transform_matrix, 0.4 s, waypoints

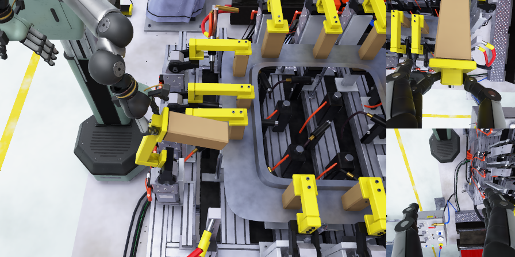R 405 68 1453, 0 0 -100, 0 100 0, 126, tips 0 -75 145, 23 74 147, 0 74 147, -23 74 147. L 615 465 1429, 1 35 -94, 100 -1 1, 31, tips 0 26 144, 23 -79 145, 0 -22 146, -23 -79 145. Camera 1069 582 2180, -50 -2 -86, -3 100 0
right matrix: -1.000 0.000 -0.002 0.405 0.000 1.000 0.002 0.068 0.002 0.002 -1.000 1.453; gripper: 0.126; thumb: 0.000 -0.075 0.145; index: 0.023 0.074 0.147; middle: 0.000 0.074 0.147; ring: -0.023 0.074 0.147
left matrix: 0.008 1.000 0.012 0.615 0.938 -0.012 0.346 0.465 0.346 0.008 -0.938 1.429; gripper: 0.031; thumb: 0.000 0.026 0.144; index: 0.023 -0.079 0.145; middle: 0.000 -0.022 0.146; ring: -0.023 -0.079 0.145

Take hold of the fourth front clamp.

right matrix: -1.000 0.000 -0.002 0.405 0.000 1.000 0.000 0.071 0.002 0.000 -1.000 1.453
left matrix: -0.002 1.000 0.006 0.614 0.909 -0.001 0.416 0.521 0.416 0.007 -0.909 1.424; gripper: 0.016; thumb: 0.000 -0.007 0.129; middle: 0.000 0.024 0.118
